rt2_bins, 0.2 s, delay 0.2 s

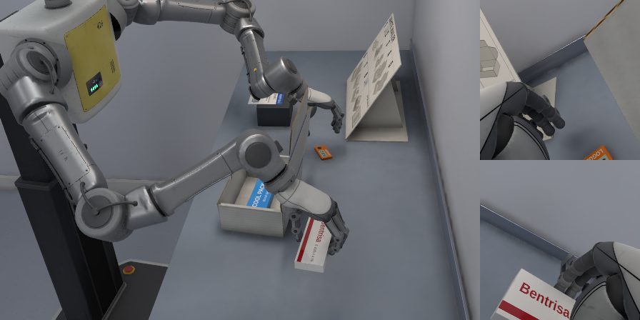R 768 -351 196, 3 -1 -100, 99 -12 3, 52, tips 13 16 134, 24 83 135, 7 85 135, -11 87 131. L 683 248 84, 2 1 -100, -89 -45 -2, 72, tips 11 -7 134, 25 -95 136, 6 -95 135, -11 -96 132. Base. Camera 916 -1215 988, -27 78 -56, 96 27 -8

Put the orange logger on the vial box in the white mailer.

0 94 138 115 128 129 128 163 128 128 128 128 128 128 128 128 128 128 128 128 128 129 100 128 128 128 76 128 128 128 128 128 128 128 128 128 128 128 128 128 128 128
